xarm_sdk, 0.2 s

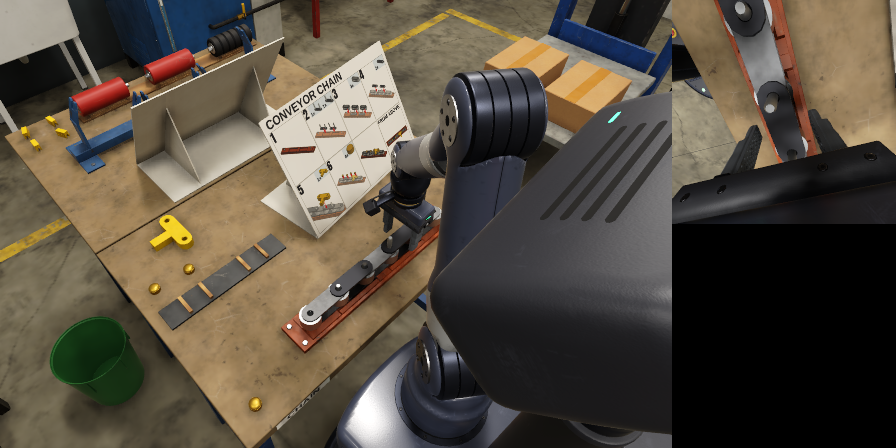R 334 -205 62, 0 0 -100, 100 0 0, 62. Base. Camera -18 335 858, 46 -45 -77, -70 -71 0
arm.set_servo_cartesian([333.9, -204.7, 62.1, 179.9, 0.1, 90.3])
arm.set_gripper_position(476)
base.move(0.0, 0.0, 0.0)

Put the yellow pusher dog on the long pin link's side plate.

arm.set_servo_cartesian([334.3, -204.8, 64.8, 179.9, 0.1, 90.3])
base.move(0.1, 0.0, 0.0)
